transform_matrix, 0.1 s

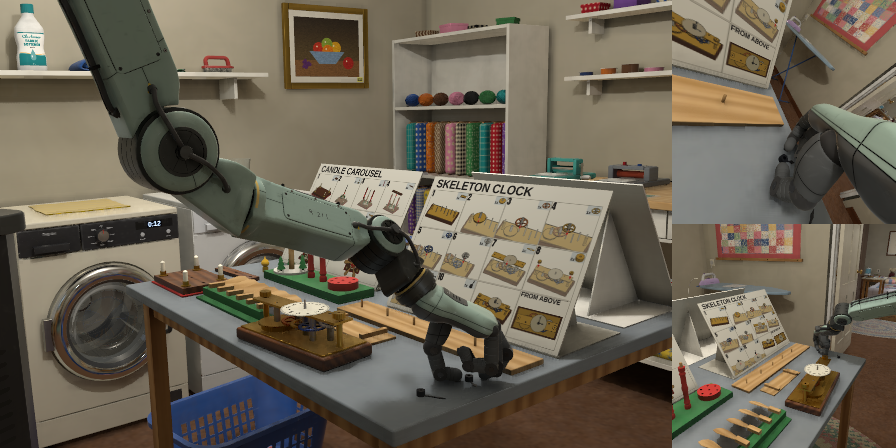R 514 -321 -1, 3 -7 -100, 39 -92 8, 11, tips 22 35 128, 23 78 130, 8 52 89, -13 48 80. Base. Camera -456 -642 415, 86 49 -16, 49 -87 -3
matrix: 0.922 0.386 0.029 0.514 0.387 -0.919 -0.072 -0.321 -0.001 0.078 -0.997 -0.001; gripper: 0.011; thumb: 0.022 0.035 0.128; index: 0.023 0.078 0.130; middle: 0.008 0.052 0.089; ring: -0.013 0.048 0.080
base: 0.000 0.000 0.000

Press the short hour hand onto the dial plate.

matrix: 0.922 0.385 0.029 0.514 0.386 -0.920 -0.072 -0.321 0.000 0.077 -0.997 -0.001; middle: 0.008 0.053 0.089; ring: -0.013 0.048 0.079
